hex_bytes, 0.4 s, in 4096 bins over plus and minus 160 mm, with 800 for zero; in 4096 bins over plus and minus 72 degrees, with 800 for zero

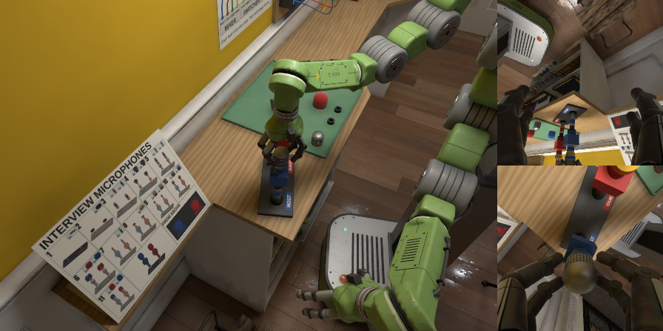R 92 720 654, 1 100 0, 95 -1 30, 42, tips 19 -29 146, 18 29 146, -18 29 147, -18 -30 146. L 192 767 295, -18 87 47, -94 0 -35, 126, tips 18 74 147, 18 -74 147, -18 -74 147, -18 74 147. Base. Camera 946, 0 76 65, 100 0 0

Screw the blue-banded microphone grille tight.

7FF8057EE80880339FAAA800800800800800800800800800800800800800800800800800800000800800800800800800800800800800800800800800800
